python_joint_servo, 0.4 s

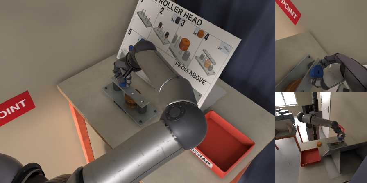R joints 126 48 49 95 -51 -43 -29, 540 -129 86, 0 -2 -100, 57 82 -2, 31, tips 13 17 104, 20 60 105, 5 60 105, -8 35 48. Torso joints 664. Base. Camera -60 -356 747, 64 19 -75, 28 -96 0
arm.servo_j([2.207, 0.841, 0.847, 1.654, -0.891, -0.752, -0.499])
arm.gripper.move(0.031)
arm.move_thumb(0.013, 0.017, 0.104)
arm.move_index(0.020, 0.060, 0.105)
arm.move_middle(0.005, 0.060, 0.105)
arm.move_ring(-0.008, 0.035, 0.048)
torso.move(0.664)
base.move(0.000, 0.000, 0.000)

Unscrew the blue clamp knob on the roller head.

arm.servo_j([1.867, 0.591, 1.154, 1.035, -0.594, -1.543, -1.674])
arm.gripper.move(0.016)
arm.move_thumb(0.014, 0.037, 0.099)
arm.move_index(0.019, 0.051, 0.103)
arm.move_middle(0.005, 0.052, 0.103)
arm.move_ring(-0.008, 0.036, 0.047)
